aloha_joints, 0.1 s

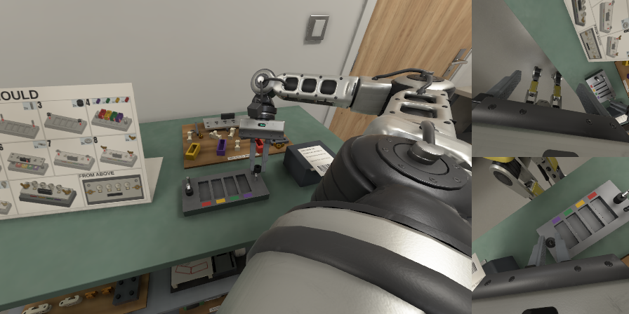R joints 95 99 -99 109 -59 97 -107, 253 -384 79, -27 49 -83, 88 48 0, 18. L joints 129 15 -102 75 -53 99 -120, 434 41 305, 0 0 -100, 0 -100 0, 110. Torso joints 380. Base. Head -53 40. Camera 91 -68 403, 46 -62 -64, -80 -60 0
[2.259, 0.254, -1.773, 1.318, -0.925, 1.725, -2.094, 1.00, 1.657, 1.730, -1.720, 1.910, -1.037, 1.699, -1.863, 0.17, 0.380, 0.000, 0.000, 0.000, -0.932, 0.694]

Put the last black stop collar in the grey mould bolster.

[2.258, 0.254, -1.773, 1.317, -0.926, 1.725, -2.094, 1.00, 1.651, 1.726, -1.724, 1.912, -1.042, 1.693, -1.859, 0.08, 0.380, 0.000, 0.000, 0.000, -0.932, 0.694]
